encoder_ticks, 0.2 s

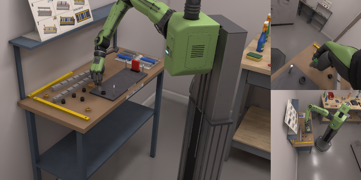R joints -54 111 104 25 66, 374 -335 100, -5 10 -99, 53 85 6, 6, tips 15 37 124, 25 58 126, 6 57 124, -10 43 56. Torso joints 797. Base. Camera 641 1253 964, -25 -84 -49, -97 26 5
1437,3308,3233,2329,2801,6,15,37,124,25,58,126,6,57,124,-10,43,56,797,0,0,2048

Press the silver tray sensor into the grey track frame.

1420,3258,3143,2418,2799,0,19,58,115,21,44,120,6,48,120,-10,42,56,797,0,0,2048
